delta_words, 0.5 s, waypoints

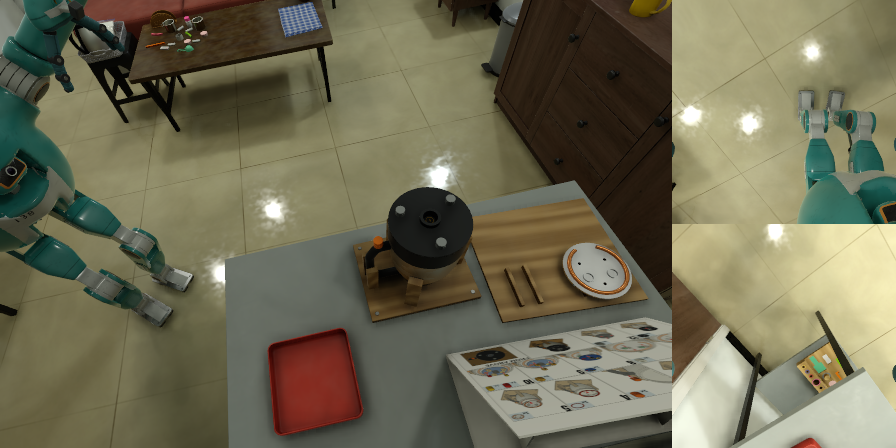R -698 387 315, 0 100 0, 40 0 92, 126, tips 0 -75 146, 12 74 147, -12 74 147. L -578 395 699, 0 100 0, -39 0 -92, 126, tips 0 75 145, 12 -74 147, -12 -74 147. Base. Camera 784, -9 84 53, 99 11 0

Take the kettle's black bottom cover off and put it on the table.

R down 1 tipaway 0 L up 1 tipaway 0 B512521486
